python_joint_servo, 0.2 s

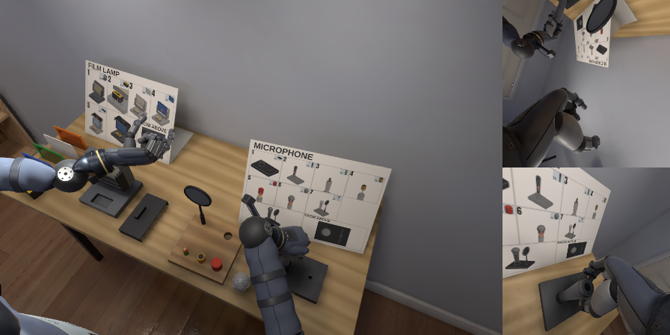R joints 22 18 -37 105 -10 -105 76, 516 -191 952, 0 -1 -100, 70 -72 1, 33, tips 7 22 124, 26 70 125, 7 70 126, -10 43 56, -22 42 51. L joints 63 72 -87 127 -51 -27 4, 558 200 1221, 95 0 31, -12 92 36, 39, tips 16 -10 124, 15 -84 125, 6 -43 74, -10 -40 66, -22 -40 59. Torso joints 843. Camera 136 -241 1776, 57 25 -78, 41 -91 1
right.servo_j([0.384, 0.315, -0.637, 1.825, -0.174, -1.830, 1.319])
right.gripper.move(0.033)
right.move_thumb(0.007, 0.022, 0.124)
right.move_index(0.026, 0.070, 0.125)
right.move_middle(0.007, 0.070, 0.126)
right.move_ring(-0.010, 0.043, 0.056)
right.move_little(-0.022, 0.042, 0.051)
left.servo_j([1.097, 1.258, -1.518, 2.219, -0.887, -0.479, 0.071])
left.gripper.move(0.039)
left.move_thumb(0.016, -0.010, 0.124)
left.move_index(0.015, -0.084, 0.125)
left.move_middle(0.006, -0.043, 0.074)
left.move_ring(-0.010, -0.040, 0.066)
left.move_little(-0.022, -0.040, 0.059)
torso.move(0.843)

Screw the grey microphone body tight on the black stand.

right.servo_j([0.409, 0.340, -0.636, 1.942, -0.138, -1.878, 1.301])
right.gripper.move(0.058)
right.move_thumb(0.013, 0.008, 0.124)
right.move_index(0.025, 0.083, 0.125)
right.move_middle(0.007, 0.084, 0.125)
right.move_ring(-0.010, 0.041, 0.062)
right.move_little(-0.021, 0.040, 0.056)
left.servo_j([1.096, 1.258, -1.519, 2.221, -0.887, -0.480, 0.069])
left.move_little(-0.022, -0.040, 0.060)
